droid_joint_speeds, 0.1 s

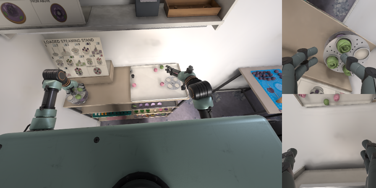R joints -18 19 140 3 -56 -73, 499 -269 1199, 91 0 -42, 0 100 0, 126, tips 0 -75 146, 12 74 147, -12 74 147. L joints 8 36 94 32 -94 -62, 481 446 1018, 13 7 -99, -44 90 0, 45, tips 0 32 145, 12 -30 146, -12 -31 147. Torso joints 918. Base. Camera 114 -3 1658, 43 -3 -90, -7 -100 0

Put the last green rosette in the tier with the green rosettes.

[0.02, -0.04, -0.02, 0.01, -0.01, -0.04, 0.00, 0.000, 0.000, 0.000, 0.000, 0.000, 0.000, 0.000, 0.000, 0.000, -0.15, -0.18, -0.07, -0.24, 0.23, 0.04, 0.64, 0.000, 0.000, 0.000, 0.000, 0.000, 0.000, 0.000, 0.000, 0.000, 0.000, 0.000, 0.000, 0.00]
